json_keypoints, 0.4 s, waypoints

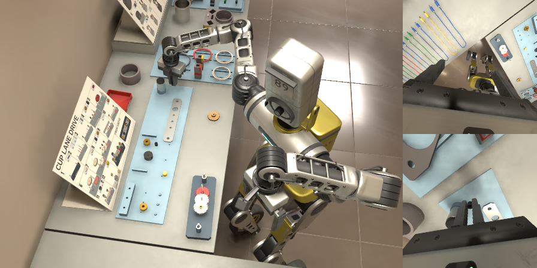R 144 -603 63, 0 0 -100, -49 87 0, 12. L 331 231 474, 0 0 -100, 0 -100 0, 110. Base. Camera 714 584 1482, -30 -50 -81, -85 52 -1
{"right": {"points": [144.5, -602.8, 182.9, 151.9, -617.1, 63.0, 136.4, -589.6, 62.9]}, "left": {"points": [331.3, 231.4, 594.1, 331.3, 166.5, 474.1, 331.2, 296.5, 474.1]}, "base": [0.0, 0.0, 0.000]}

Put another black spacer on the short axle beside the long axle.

{"right": {"points": [167.0, -554.3, 244.7, 172.2, -563.5, 124.8, 161.8, -546.5, 124.7]}, "left": {"points": [331.1, 231.4, 594.1, 331.2, 166.4, 474.1, 331.1, 296.4, 474.1]}, "base": [-0.1, 0.0, 0.000]}
